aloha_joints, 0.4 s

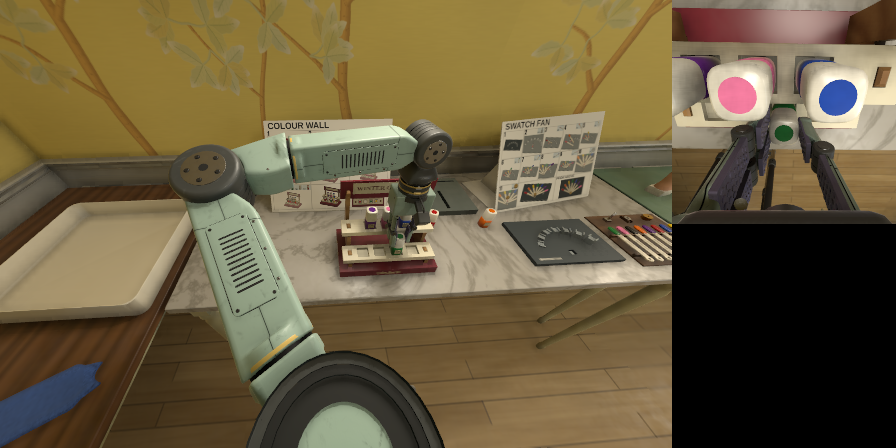R joints -44 107 82 115 70 90 98, 633 -124 113, -3 -1 -100, 16 -99 1, 28. Torso joints 617. Base. Camera 236 7 548, 70 6 -72, 9 -100 0
[-0.762, 1.863, 1.423, 2.002, 1.217, 1.576, 1.717, 0.23, 0.617, 0.000, 0.000, 0.000]

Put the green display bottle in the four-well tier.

[-0.762, 1.863, 1.423, 2.002, 1.217, 1.576, 1.717, 0.36, 0.617, 0.000, 0.000, 0.000]
